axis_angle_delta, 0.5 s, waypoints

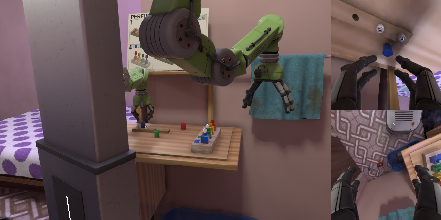R 459 -235 238, 2 0 -100, -1 100 0, 126, tips 18 -74 147, 18 74 147, -18 74 147, -18 -74 147. L 546 479 74, 27 26 -93, -70 71 0, 42, tips 19 29 146, 18 -29 146, -18 -29 147, -18 29 147. Base. Camera -461 -593 472, 72 65 -24, 66 -75 -4

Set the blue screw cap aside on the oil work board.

right position: 0.0 0.0 0.0; thumb: 0.0 0.0 0.0; index: 0.0 0.0 0.0; middle: 0.0 0.0 0.0; ring: 0.0 0.0 0.0
left position: -0.4 -0.1 -2.7; rotation: -0.07 0.12 -0.99 0.5; gripper: 4.2; thumb: 0.0 0.0 0.0; index: 0.0 0.0 0.0; middle: 0.0 0.0 0.0; ring: 0.0 0.0 0.0
base: 0.0 0.0 0.0
